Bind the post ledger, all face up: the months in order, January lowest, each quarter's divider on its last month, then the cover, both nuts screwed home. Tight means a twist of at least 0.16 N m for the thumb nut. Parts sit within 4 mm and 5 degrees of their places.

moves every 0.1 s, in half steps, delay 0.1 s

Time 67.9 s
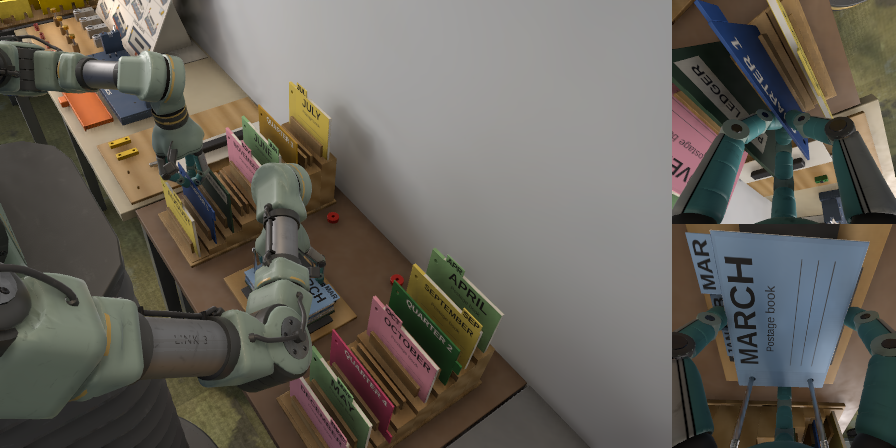C547 R487710408500600499401500486119t500433647i559536647m443534646e487653338 L438688452507600505418509443000t500510645i505497645m495497646e366639464

R500420496t500492500i507503500m490505500 L504432493
R502384492503498499500t500492500i507502500 L512400481
R506360483506492496500i504501500 L522376469
R514362462516482490500m498501501e569448465 L536362451497496501500e584410542
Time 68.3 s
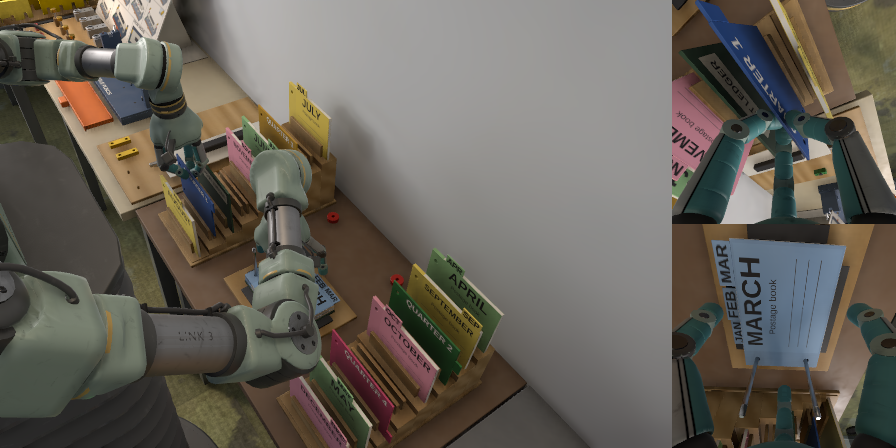C547 R487701408500600499401500485135t500425647i566539647m435538646e491650338 L439680451508600505418509443000t500510645i505497645m495497646e368634468

R523376440526470484500i500499500m500500501e566466430 L550362435495492502500
R533398416536458478500e551498389 L570382426486482502500
R539412403543448472500e533520362 L588408421479470503500
R536422406546444469500e512536354 L603442424467456504500
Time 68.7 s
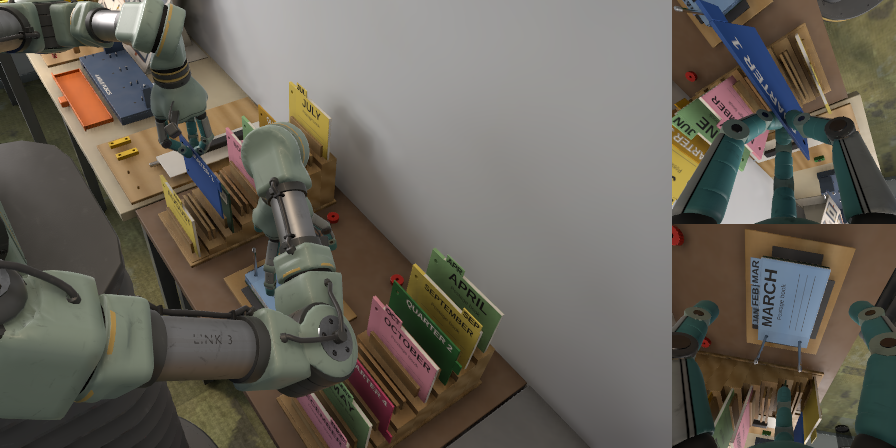C547 R490681402507599511404509474139t500423647i567539647m433539647e502644330 L445661443507600503420508440000t500510645i505497645m495497646e382620473

R523424422547442468500e493542365 L607466428460446505500
R501420453547442468500e481540399 L598484442455440505500
R479414488547442468500 L584490457453436504500
R461410516547442468500 L567494473453436504500
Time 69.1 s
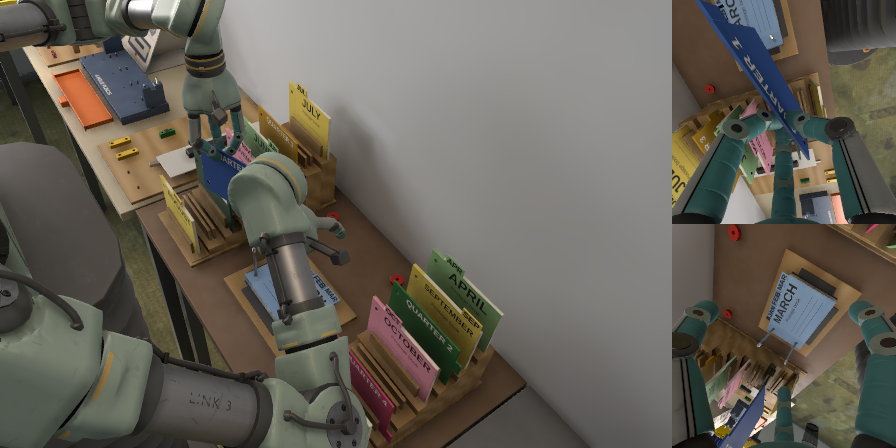C547 R495670390515591538418533452139t500423647i567538647m433539647e503649309 L461654432506599487437493422000t500510645i505497645m495497646e398616471

R449412535549442469500 L556496481452436503500
R449428548549442469500 L550496485452436503500
R458448557548444470500e444552492 L547496486454436502500e494540486
R473478567546448471500 L545496486456440503500e491540487
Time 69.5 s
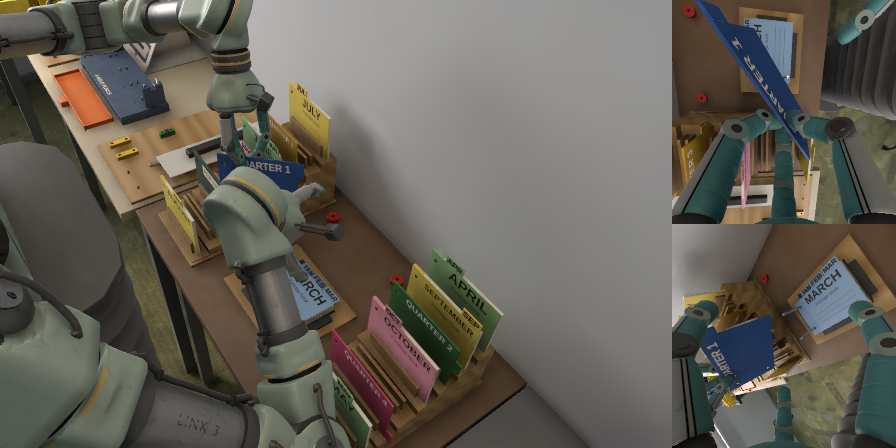C547 R490658394514579560439555443139t500423647i567538647m433539647e498654304 L470653428510594468463474411000t500510645i505497645m495497646e401619469

R485502571540454473500 L540496486461446503500e492540485
R495514564533462478500 L531496491470458501500
R497516550526472484500 L521496493479470501500
R500512531517484488500
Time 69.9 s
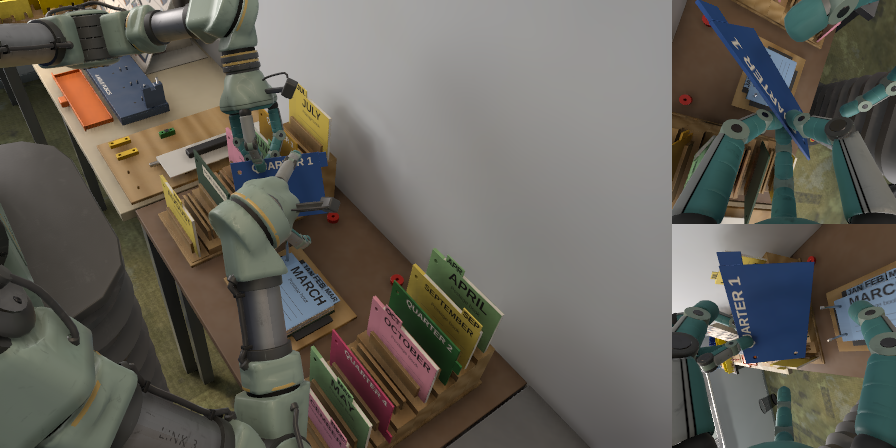C547 R485654406503560580466576445139t500423647i567538647m433539647e489662303 L478653425522584451494451413000t500510645i505497645m495497646e399625467

R500506513510492494500
hold
R498498499
hold
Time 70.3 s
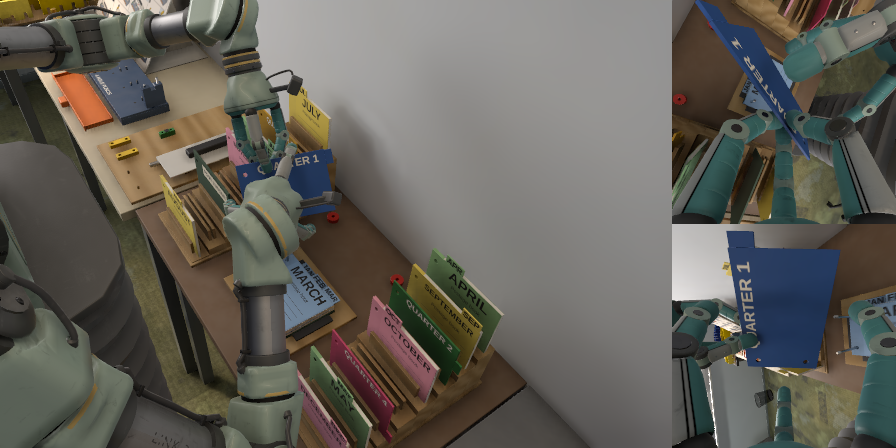C547 R485656410500554584474581448139t500423647i567538647m433539647e486663302 L480653425526582449500447415000t500510645i505497645m495497646e399626467

hold
hold
hold
R498498499
L496498498
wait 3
R496502509497502501500
R495508520495502502500
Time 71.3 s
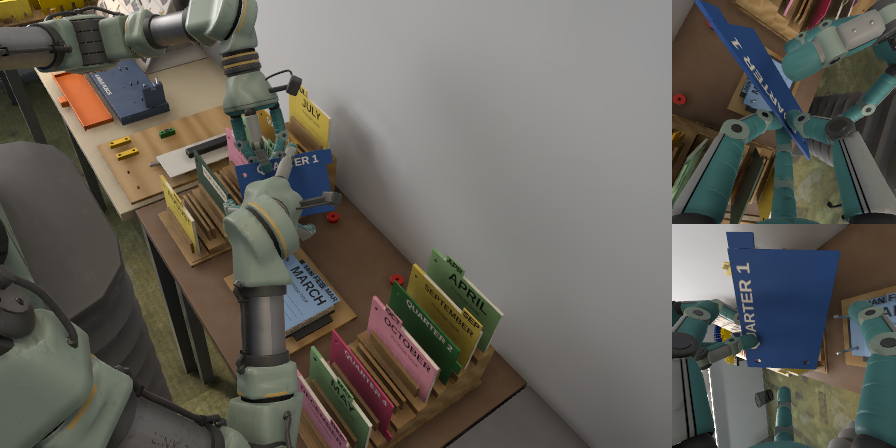C547 R485656410500554584474582448139t500423647i567538647m433539647e486664302 L480653425526582449500447415000t500510645i505497645m495497646e398626467

R494514530494502504500
R495520538495502502500
R497518534
R496514527
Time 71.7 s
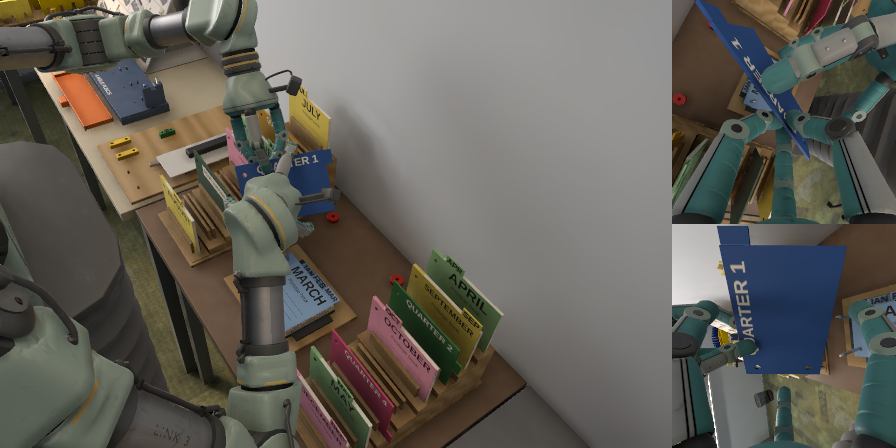C547 R485658414500556583472580446139t500423647i567538647m433539647e486664306 L479653425526582449500447415000t500510645i505497645m495497646e398626467

R497508514 L499496497
hold
hold
hold
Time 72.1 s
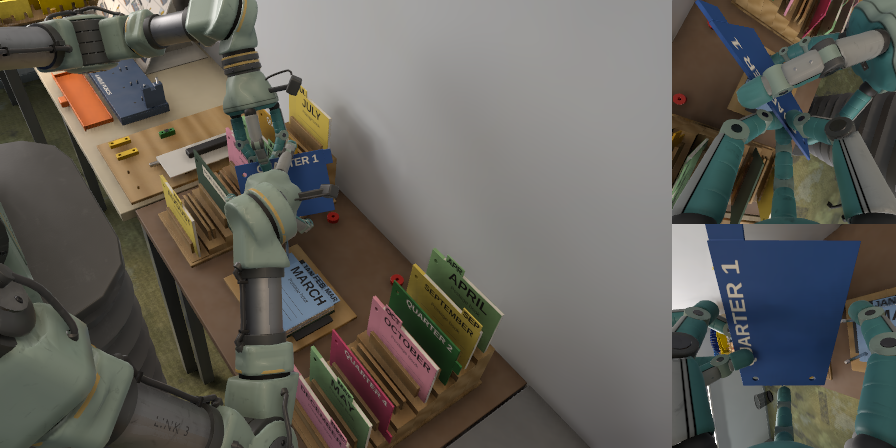C547 R484660418500556583472579446139t500423647i567538647m433539647e485664309 L479653425526582449500447415000t500510645i505497645m495497646e398626467

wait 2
Rt500504500i495497501m503498500
hold
Rt500504500i495497501m503498500
Rt500504500i495497500m504498500
Rt500505500m504498500
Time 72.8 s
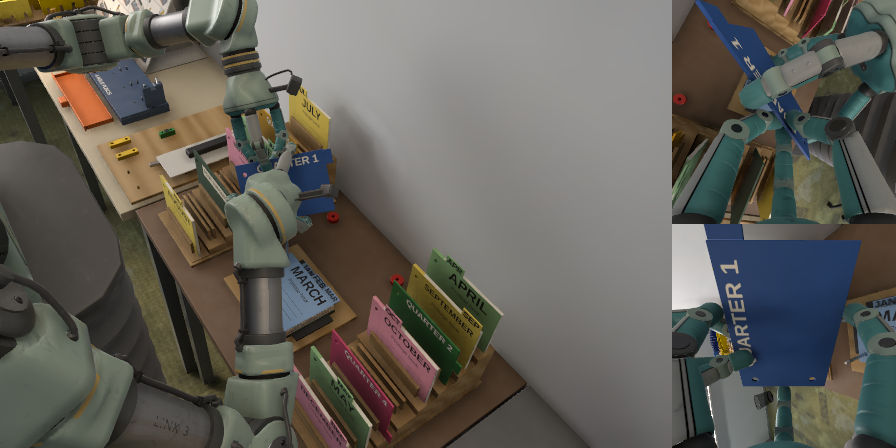C547 R484660418500556583472579446129t500427647i562536648m437537647e485664309 L480653425526582449500447415000t500510645i505497645m495497646e398626467

Rt500505501i496498500m504498500
Rt500506500i495497500m503498500
Rt500506500i495497500
hold
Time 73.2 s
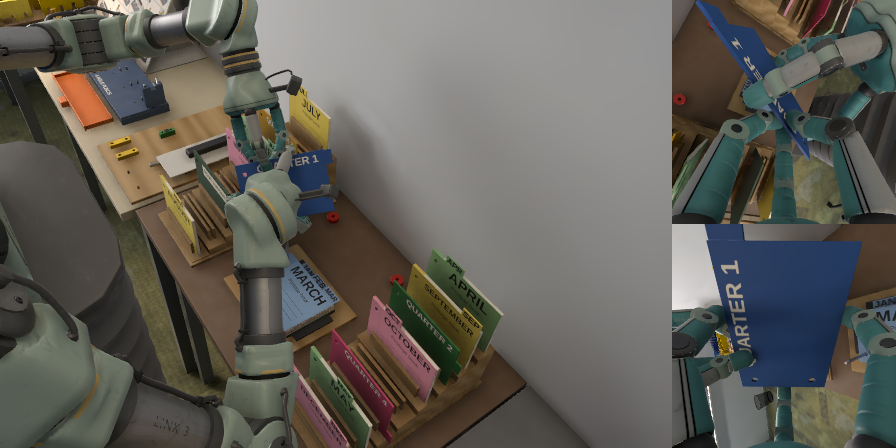C547 R484660418500556583472579446120t500432648i558534648m441534647e485664309 L480653425526582449500447415000t500510645i505497645m495497646e398626467

Rt500507500
Rt500509500m502498499
Rt500511501m503498500
Rt500513501m504497500
hold
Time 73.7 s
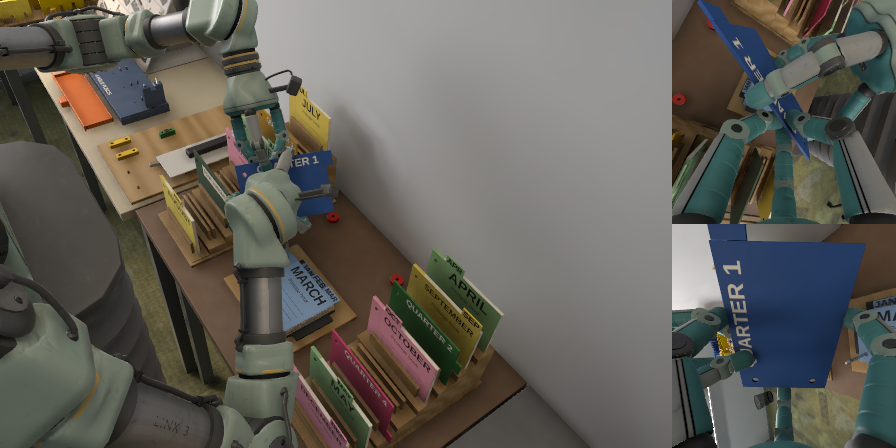C547 R484660418500556583472579446118t500435647i558536647m441534646e485664309 L480653425526582449500447415000t500510646i505497645m495497646e398626467

Lt500482489i478513482m523514481
R500500496 Lt500493497i492505495m509505495
L499498497t500501500i501500500m499500500
Lt500502500i502499500m498499500
R500500496 L500500496t500503499i502499499m498499499
R501502494 Lt500503499i503498499m497498499
